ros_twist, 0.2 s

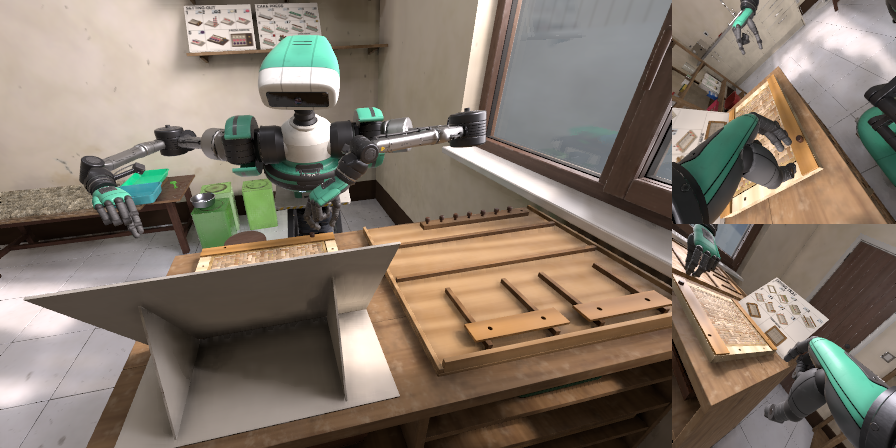R 418 -435 113, 36 32 -88, 66 58 48, 50, tips 15 2 124, 15 91 125, 6 44 74, -9 40 66, -21 40 59. L 391 32 79, 1 0 -100, -11 99 0, 26, tips 14 -27 124, 24 -69 126, 7 -67 125, -10 -40 66, -21 -39 60. Base. Camera 1102 19 476, -87 5 -49, 9 100 -4

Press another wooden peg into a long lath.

right_twist: {linear: {x: 0.000, y: 0.000, z: 0.000}, angular: {x: 0.00, y: 0.00, z: 0.00}}
right_gripper: {position: 0.050}
right_thumb: {thumb_x: 0.000, thumb_y: 0.000, thumb_z: 0.000}
right_index: {index_x: 0.000, index_y: 0.000, index_z: 0.000}
right_middle: {middle_x: 0.000, middle_y: 0.000, middle_z: 0.000}
right_ring: {ring_x: 0.000, ring_y: 0.000, ring_z: 0.000}
right_little: {little_x: 0.000, little_y: 0.000, little_z: 0.000}
left_twist: {linear: {x: 0.117, y: 0.184, z: 0.015}, angular: {x: 0.00, y: 0.00, z: 0.00}}
left_gripper: {position: 0.025}
left_thumb: {thumb_x: 0.000, thumb_y: 0.000, thumb_z: 0.000}
left_index: {index_x: 0.000, index_y: 0.000, index_z: 0.000}
left_middle: {middle_x: 0.000, middle_y: 0.000, middle_z: 0.000}
left_ring: {ring_x: 0.000, ring_y: 0.000, ring_z: 0.000}
left_little: {little_x: 0.000, little_y: 0.000, little_z: 0.000}
cmd_vel: {linear: {x: 0.000, y: 0.000}, angular: {z: 0.00}}
